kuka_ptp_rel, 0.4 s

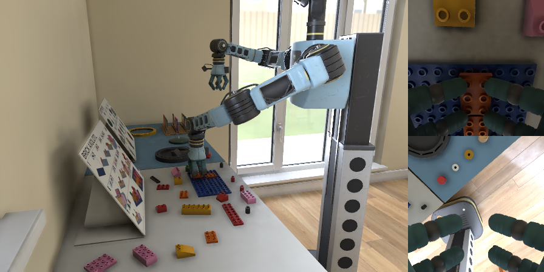R joints 84 75 -71 112 -87 103 -33, 421 -340 317, 0 0 -100, -34 -94 0, 22, tips 19 -19 109, 19 19 109, -19 20 109, -19 -20 109. L joints 64 11 -95 65 -110 70 -13, 490 35 14, 0 0 -100, 33 -94 0, 14, tips 19 15 108, 19 -16 108, -19 -15 108, -19 15 108. Torso joints 712. Base. Camera 336 1191 511, 10 -96 -27, -99 -10 -1

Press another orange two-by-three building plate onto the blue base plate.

R: GRIP(22.1)
L: PTP_REL {A1 -0.31, A2 -0.88, A3 -0.28, A4 -0.77, A5 0.02, A6 0.42, A7 0.23}
L: GRIP(0.0)
